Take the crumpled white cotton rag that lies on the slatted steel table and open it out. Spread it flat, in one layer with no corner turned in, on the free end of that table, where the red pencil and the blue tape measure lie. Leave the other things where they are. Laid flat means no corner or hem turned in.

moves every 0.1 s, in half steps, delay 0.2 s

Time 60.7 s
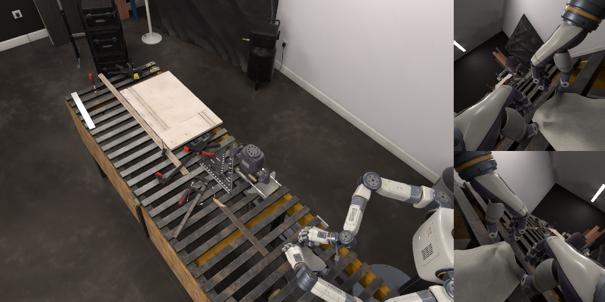C551 R614902433461591514414459531024t515527624i521566625m504567626r487567622l472569609e694852489 L596902417492591540517541411024t515473625i521433626m504434626r487433622l472431609e674887344

R520418493498516495500 L499418481494492499500
R528410481498518492500 L504408472491498500500
R533410472496518491500 L507410470489504499500
R529424475498516492500 L506424472492506498500e489438494
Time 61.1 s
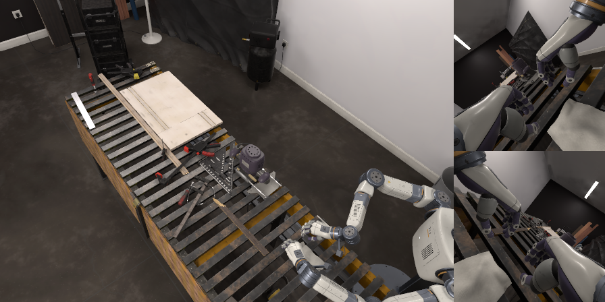C551 R616888433464592517417460539024t515528624i521566625m504567626r487567622l472569609e695846489 L595888415491592538522539411024t515472625i521433626m504434626r487433622l472431609e672881344

R523440478498512492500 L507438479495508497500
R515464485498508495500 L503464486496506498500
R506484494 L502486496
L499498502
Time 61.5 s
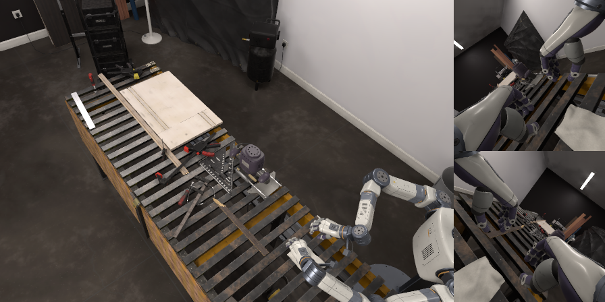C551 R622874429471594517419466548024t515528624i521566625m504567626r487567622l472569609e696837483 L596873410494594534518535408024t515472625i521433626m504434626r487433622l472431609e670869343

hold
L500500500
hold
hold
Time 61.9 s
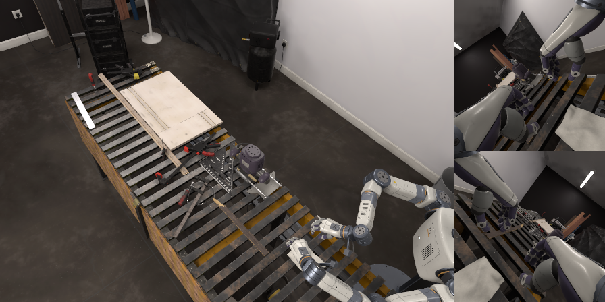C551 R622873428472594518419466549024t515528624i521566625m504567626r487567622l472569609e696835482 L596873410494594533518534408024t515472625i521433626m504434626r487433622l472431609e670867344

hold
hold
hold
hold
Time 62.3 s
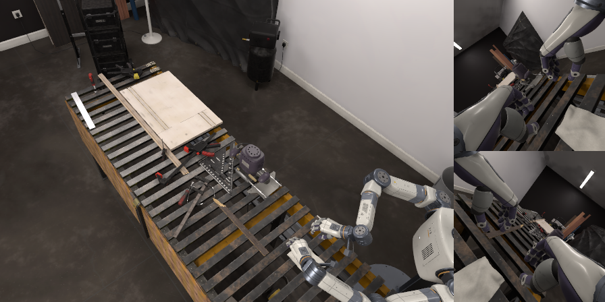C551 R622873428471594518419466549024t515528624i521566625m504567626r487567622l472569609e696836482 L596873410494594534518534408024t515472625i521433626m504434626r487433622l472431609e670867344

hold
hold
hold
hold
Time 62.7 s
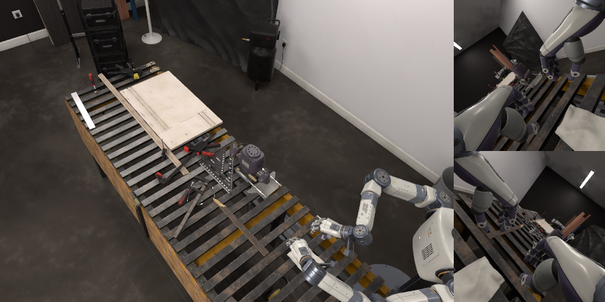C551 R622873428471594518419466549024t515528624i521566625m504567626r487567622l472569609e696836482 L596873410494594534518534408024t515472625i521433626m504434626r487433622l472431609e670867344

done
